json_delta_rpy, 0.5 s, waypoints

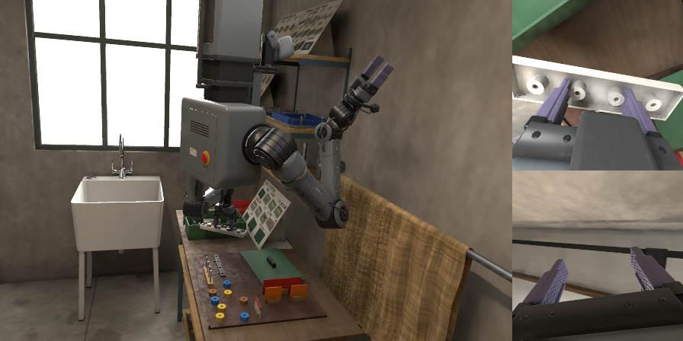R 394 -308 963, 26 -46 85, 53 80 27, 94. L 300 451 115, 0 0 -100, 58 -81 0, 76. Base. Camera -663 -1129 914, 57 78 -25, 82 -57 8

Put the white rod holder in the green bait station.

{"left": {"position": {"x": 42.0, "y": 140.6, "z": 5.5}, "rotation": {"roll": 0.3, "pitch": 0.2, "yaw": 35.5}, "grip": 0.71}}
